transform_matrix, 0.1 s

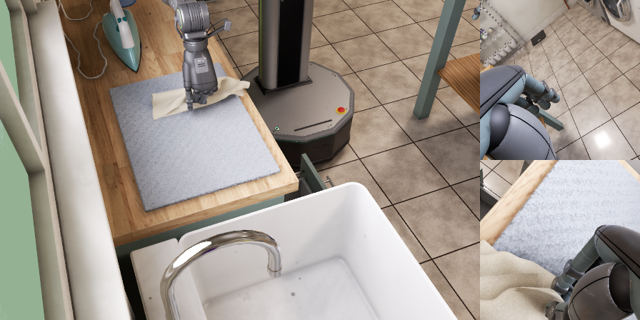R 577 -574 901, -41 -5 -91, 91 -5 -40, 0, tips 17 41 148, 25 58 149, 4 59 150, -14 58 145, -33 99 130. L 729 265 1005, 0 0 -100, -100 0 0, 114, tips 18 13 147, 25 -124 148, 5 -124 149, -15 -125 145, -33 -123 122. Camera 1721 -848 1879, -64 21 -73, 34 94 -3
right matrix: 0.025 0.914 -0.405 0.577 0.998 -0.049 -0.049 -0.574 -0.064 -0.403 -0.913 0.901; gripper: 0.000; thumb: 0.017 0.041 0.148; index: 0.025 0.058 0.149; middle: 0.004 0.059 0.150; ring: -0.014 0.058 0.145; little: -0.033 0.099 0.130
left matrix: 0.000 -1.000 -0.002 0.729 -1.000 0.000 0.002 0.265 -0.002 0.002 -1.000 1.005; gripper: 0.114; thumb: 0.018 0.013 0.147; index: 0.025 -0.124 0.148; middle: 0.005 -0.124 0.149; ring: -0.015 -0.125 0.145; little: -0.033 -0.123 0.122

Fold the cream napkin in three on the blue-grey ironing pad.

right matrix: 0.025 0.913 -0.406 0.581 0.998 -0.048 -0.048 -0.574 -0.063 -0.404 -0.913 0.904; thumb: 0.018 0.050 0.145; index: 0.025 0.059 0.149; middle: 0.005 0.063 0.149; ring: -0.015 0.067 0.145; little: -0.033 0.092 0.130
left matrix: 0.000 -1.000 -0.001 0.729 -1.000 0.000 0.001 0.265 -0.001 0.001 -1.000 1.006
